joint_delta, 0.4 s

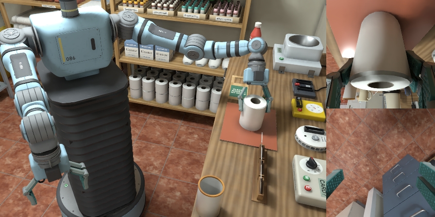R joints 70 0 45 0 -115 0, 553 -212 66, 0 0 -100, 0 100 0, 120. L joints 62 47 37 54 -93 -65, 521 507 83, 48 -32 -82, 55 84 0, 82. Torso joints 288. Camera 1110 -200 705, -71 39 -59, 47 88 1

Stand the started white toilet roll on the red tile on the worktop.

R500500501500499500501 L498497500493506502538
